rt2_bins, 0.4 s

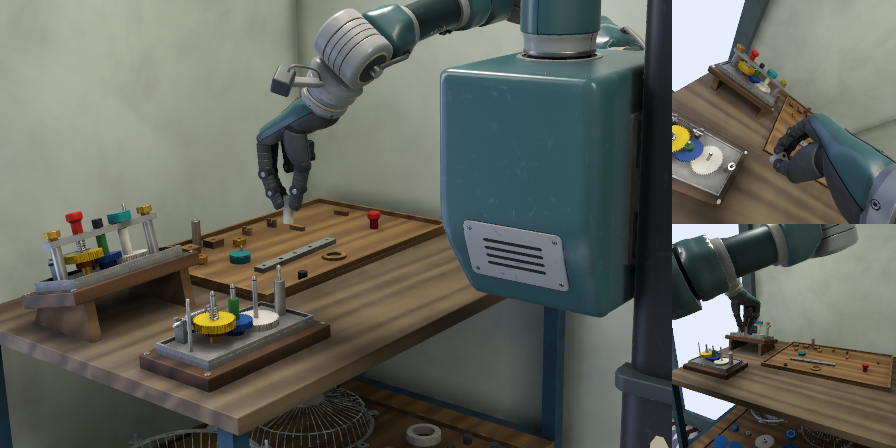R 468 -63 164, 0 -1 -100, 100 -4 0, 5, tips 15 36 125, 24 55 125, 7 57 126, -10 41 61, -22 40 55. Camera -471 956 518, 62 -74 -27, -77 -64 -3

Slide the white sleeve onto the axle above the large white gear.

0 117 175 131 127 128 161 254 128 128 128 128 128 128 128 128 128 128 128 128 128 128 128
